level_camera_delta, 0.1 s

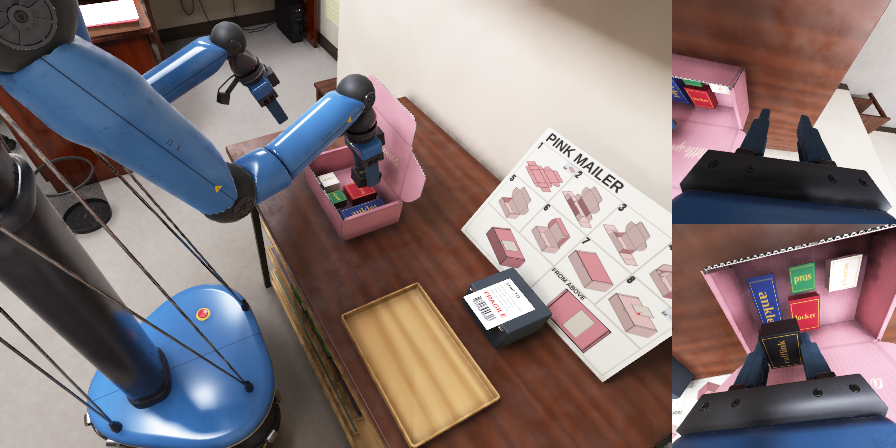R 94 641 710, 20 98 8, -42 1 91, 44. L -131 606 896, 38 91 18, -43 0 90, 40. Base. Camera 764, 2 76 65, 100 -3 0

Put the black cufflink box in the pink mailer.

R483501561502500498495 L500500500 B500500500
